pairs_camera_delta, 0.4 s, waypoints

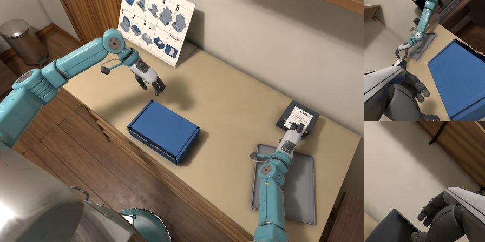R 430 37 843, 52 -32 79, 33 -78 -53, 23, tips 15 28 124, 21 65 125, 4 65 126. L -119 -122 836, 4 43 90, -91 -36 21, 37, tips 15 -21 124, 21 -73 125, 4 -73 125. Base. Camera 833, 1 -49 -87

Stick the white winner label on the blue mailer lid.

R: position x=+6 y=-6 z=+5 rotation rx=+0.0 ry=+0.1 rz=+0.1 thumb thumb_x=+0 thumb_y=+0 thumb_z=+1 index index_x=+1 index_y=+0 index_z=+0 middle middle_x=+0 middle_y=+0 middle_z=+0 | L: position x=+0 y=+0 z=+0 grip=+1 thumb thumb_x=+0 thumb_y=+0 thumb_z=+0 index index_x=+0 index_y=+1 index_z=+0 middle middle_x=+0 middle_y=+0 middle_z=+0 | base forward=+0 left=+0 turn_left=+0.0
